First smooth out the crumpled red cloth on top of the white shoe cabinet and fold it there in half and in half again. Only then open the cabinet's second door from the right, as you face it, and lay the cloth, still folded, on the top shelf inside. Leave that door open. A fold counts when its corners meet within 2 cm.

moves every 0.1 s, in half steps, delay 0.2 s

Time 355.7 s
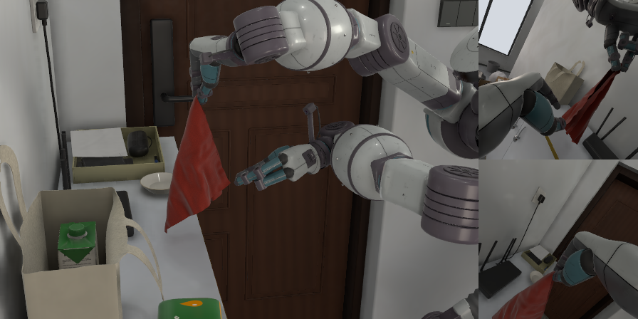C522 R481595581480590537456457579000t521549654i525566656m509556578e578580625 L504642579407537496504521598012t521465654i523419655m509446593e593620505

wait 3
L499500502
L496502505
L493502509
L489504511
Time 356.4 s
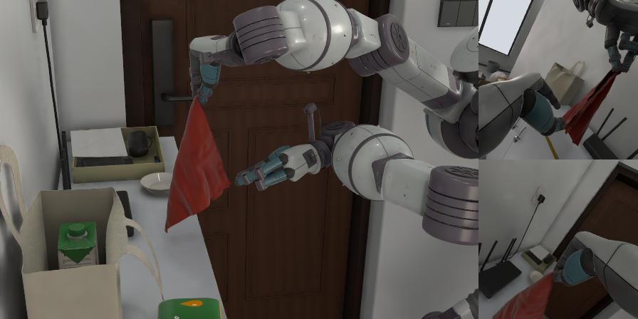C522 R481595581480590537456457579000t521549654i525566656m509556578e578580625 L504642579407537496504521598012t521465654i523419655m509446593e593620504

L485504509
L484506508
L484506505
L483506502e495496509
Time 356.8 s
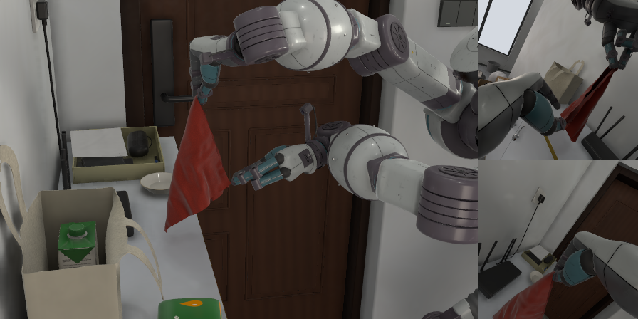C522 R481595581480590537456457579000t521549654i525566656m509556578e578580625 L502643581407537496504521598012t521465654i523419655m509446593e591621506

L482506501
L483504502
L484504501
L487504500
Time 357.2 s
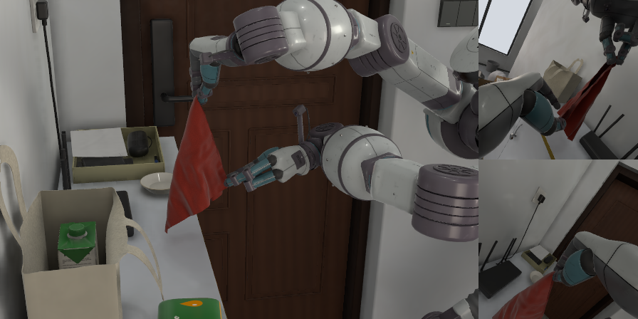C522 R481595581480590537456457579000t521549654i525566656m509556578e578580625 L498644581407537496504521598012t521465654i523419655m509446593e589621508

L491504498
L496502499
hold
hold
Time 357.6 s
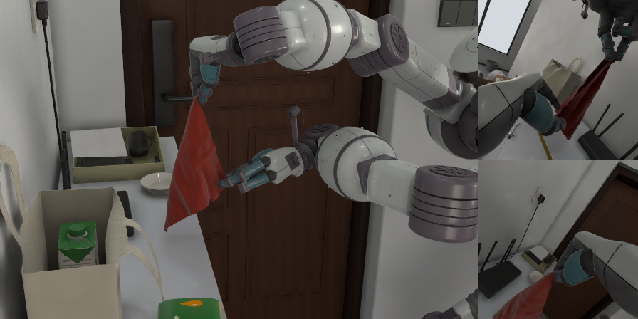C522 R481595581480590537456457579000t521549654i525566656m509556578e578580625 L495645582407537496504521598012t521465654i523419655m509446593e588622509

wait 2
L499500502t500496500i500502500
L499500504t500493500i500505500
L498500506
L499498504t500494500i501505500
Lt500495500i501505500
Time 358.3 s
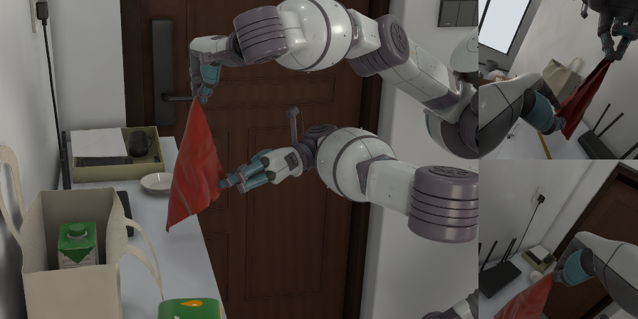C522 R481595581480590537456457579000t521549654i525566656m509556578e578580625 L495645582407537496504521598008t521462654i523421655m509446593e588622509

Lt500495500i501505500
Lt500495500i500505500
Lt500495500i500505500
Lt500495500i500505500
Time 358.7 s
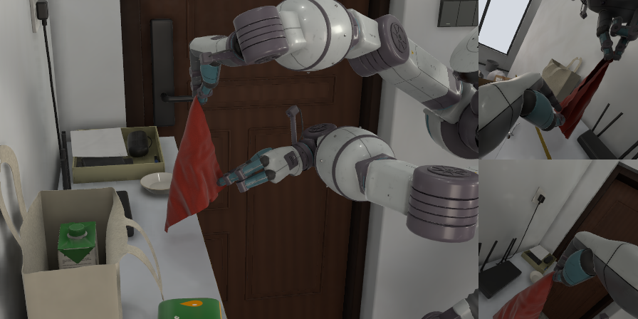C522 R481595581480590537456457579000t521549654i525566656m509556578e578580625 L495645582407537496504521598000t521455654i524427655m509446593e588622510

Lt500494500i501506500
Lt500493499i501506499
Li501508498
Lt500492497
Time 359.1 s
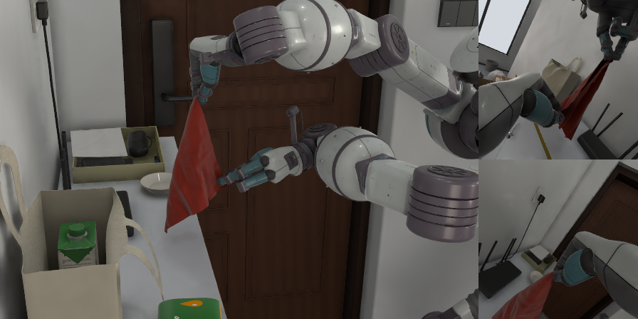C522 R481595581480590537456457579000t521549654i525566656m509556578e578580625 L495645582407537496504521598000t521451654i524431656m509446593e588622510

Lt501485495i502515495m500500496
Lt502478492i504521492
Li504522492m500500496
Lm500500496
